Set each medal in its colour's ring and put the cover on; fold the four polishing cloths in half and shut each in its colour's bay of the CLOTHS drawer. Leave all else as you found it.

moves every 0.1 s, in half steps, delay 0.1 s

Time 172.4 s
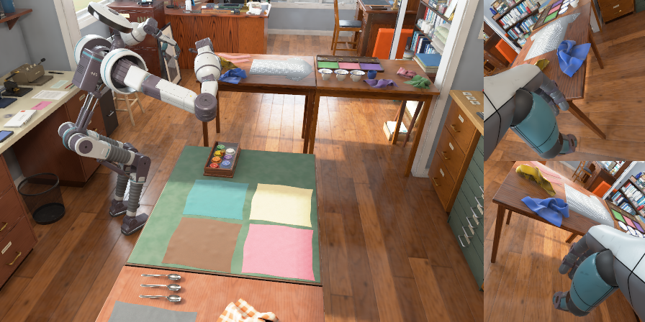C534 R456720817500600500551500586034t521531653i530585654m506585654e453714694 L378720913500600500406499467046t521475653i530409655m506408655e245707930

B516516413
B516516413
B515516414
B515515416
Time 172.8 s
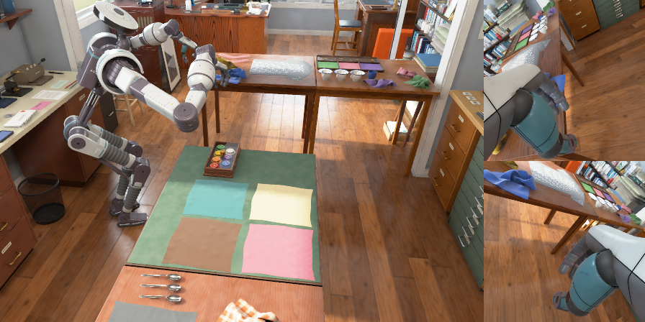C534 R466720783500600500571500570034t521531653i530585654m506585654e431714665 L415720896499600500400499491046t521475653i530409655m506408655e290707946

B515515419
B515514422
B514514425
B513513429
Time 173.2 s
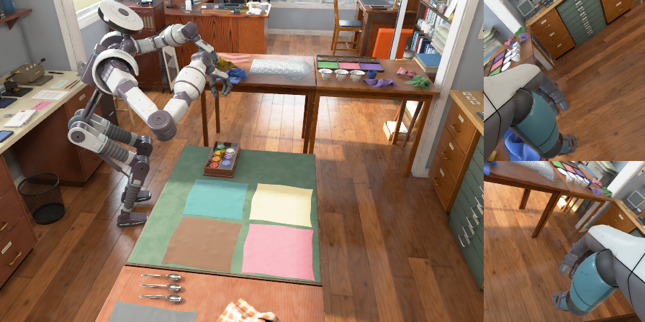C534 R467720751500600500586500552034t521531653i530585654m506585654e405714644 L444720873499600500401499515046t521475653i530409655m506408655e335707950

B512512433
B511511439
B509511445
B508510451
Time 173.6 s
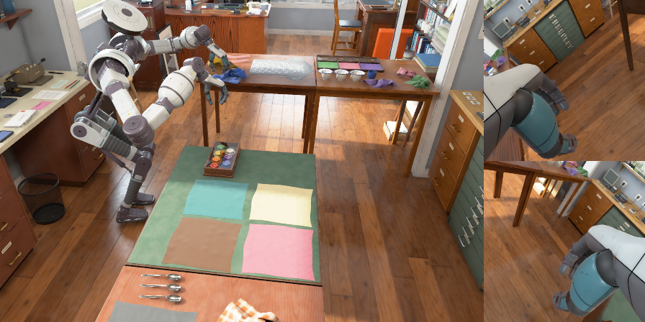C534 R463720725500600500594500535034t521531653i530585654m506585654e381714631 L463720849499600500406499533046t521475653i530409655m506408655e372707946

B508508457
B507507464
B505505471
B503504478
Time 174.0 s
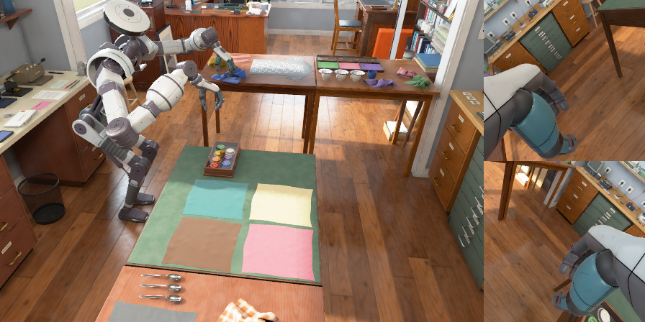C534 R457720709500600500597500523034t521531653i530585654m506585654e364714626 L472720833499600500410499544046t521475653i530409655m506408655e396707939

B502503486
B501502493
hold
hold
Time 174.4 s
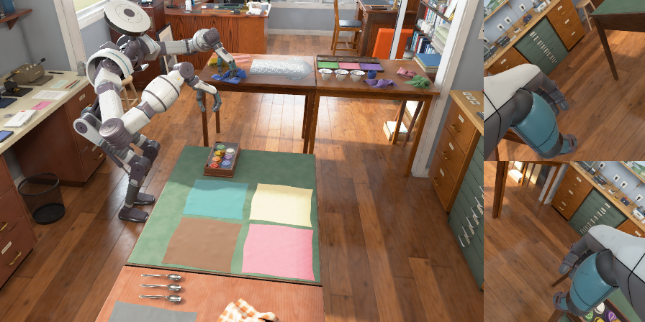C534 R455720705500600500598500520034t521531653i530585654m506585654e357714624 L474720827500600500412500548046t521475653i530409655m506408655e404707936

hold
hold
E504505
E520527
E544558
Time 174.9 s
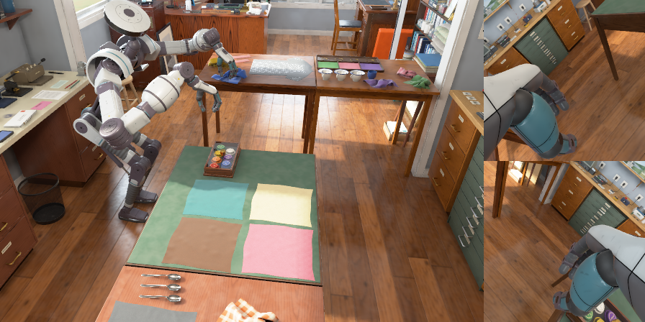C534 R455720705500600500598500520034t521531653i530585654m506585654e357714625 L474720827500600500412500548046t521475653i530409655m506408655e403707936

E568590
E581608
E580606
E563584
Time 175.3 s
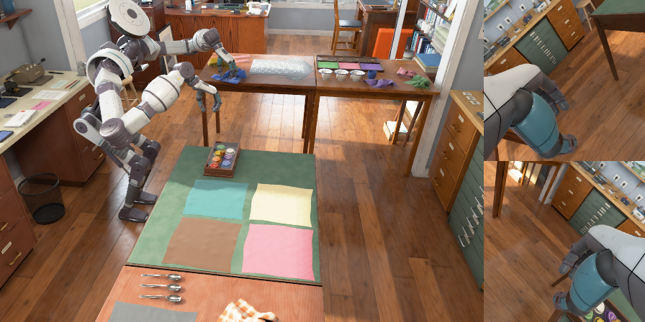C534 R455720705500600500598500520034t521531653i530585654m506585654e357714625 L474720827500600500412500548046t521475653i530409655m506408655e403707936

hold
hold
hold
hold
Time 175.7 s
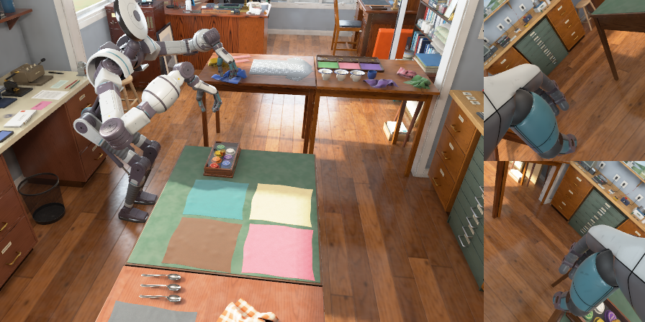C534 R455720705500600500598500520034t521531653i530585654m506585654e357714625 L474720827500600500412500548046t521475653i530409655m506408655e403707936

hold
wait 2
E498495
E490474
E479442
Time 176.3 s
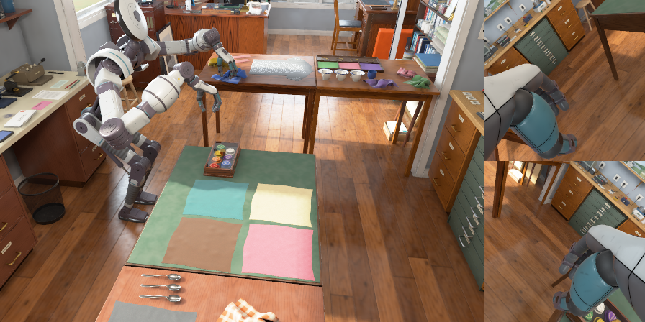C534 R455720705500600500598500520034t521531653i530585654m506585654e357714625 L474720827500600500412500548046t521475653i530409655m506408655e403707936

E468412
E462396
E464402
E474428
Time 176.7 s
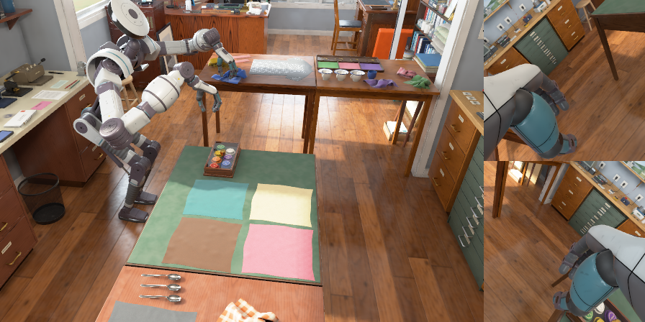C534 R455720705500600500598500520034t521531653i530585654m506585654e357714625 L474720827500600500412500548046t521475653i530409655m506408655e403707936

hold
hold
hold
hold
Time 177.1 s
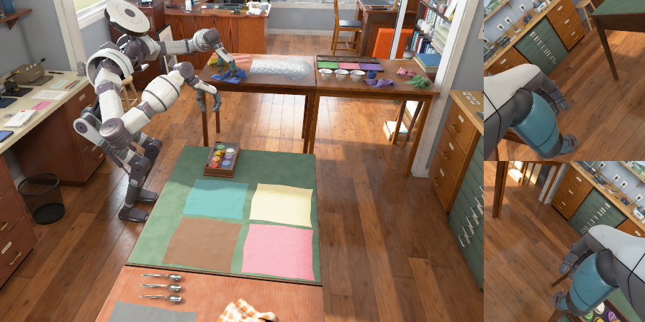C534 R455720705500600500598500520034t521531653i530585654m506585654e357714625 L474720827500600500412500548046t521475653i530409655m506408655e403707936

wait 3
B503501497
B510505489
B520509477
B531513465
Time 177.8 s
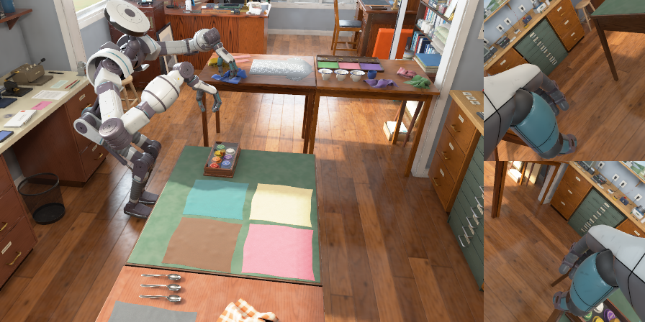C534 R455719704500600500598500519034t521531653i530585654m506585654e357714624 L476719826500600500413500549046t521475653i530409655m506408655e407707935

B541517454
B550520446
B556522439
B561524433
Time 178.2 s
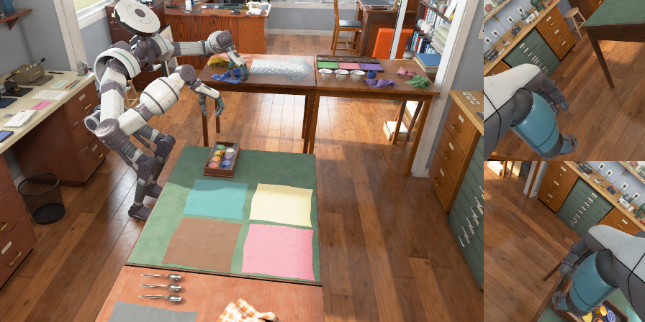C534 R460719689500600500600500506034t521531653i530585654m506585654e352714623 L496720808500600500419500559046t521475653i530409655m506408655e441707925

B563525430
B564525429
B564524430
B561523432
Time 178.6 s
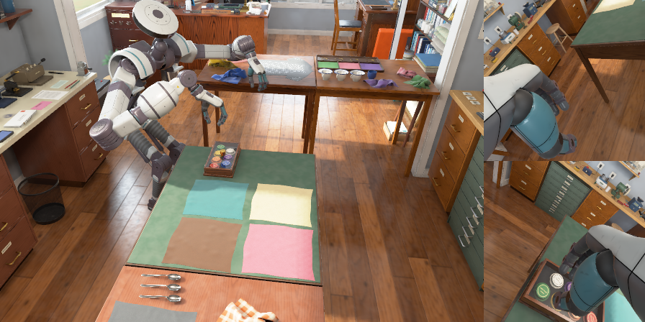C534 R465720666500600500599500486034t521531653i530585654m506585654e346714622 L524720775499600500433500574046t521475653i530409655m506408655e493707901

B556522437
B550520444
B542517453
B533513463
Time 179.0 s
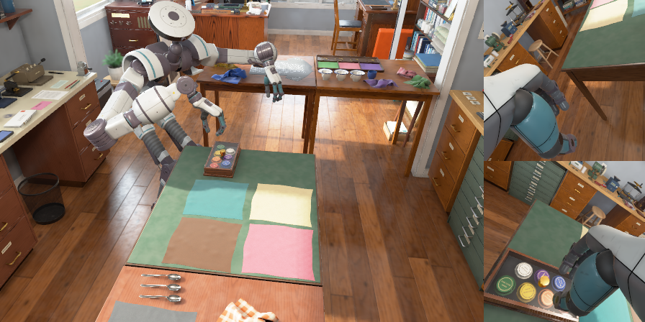C534 R465720643500600501595500468034t521531653i530585654m506585654e339714623 L543720739499600501448499585046t521475653i530409655m506408655e535707869

B523510475
B512506486
hold
B502502500
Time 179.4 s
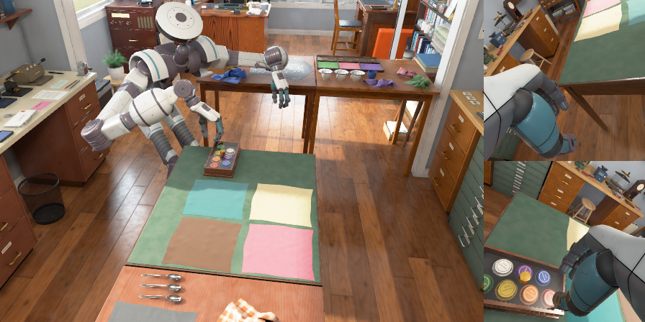C534 R464720633500600501592501460034t521531653i530585654m506585654e337714623 L549720722499600501455499589046t521475653i530409655m506408655e552707852

B504504500
B508507499
B511509498
B514511499
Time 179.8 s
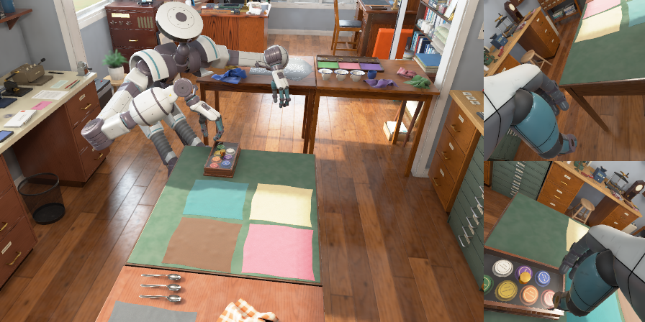C534 R464719633500600500592500460034t521531653i530585654m506585654e338714623 L550719723500600500455500589046t521475653i530409655m506408655e554707852

B517514498
B519516498
B521518497
B524520497
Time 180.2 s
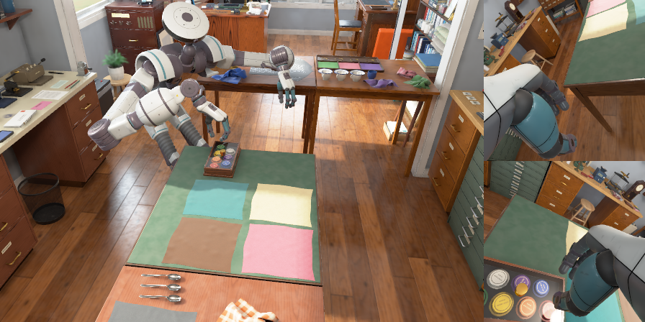C534 R472720632500600500592500460034t521531653i530585654m506585654e346714623 L559719721500600500456500590046t521475653i530409655m506408655e563707851

B527522497
B529524497
B530525496
B532527496
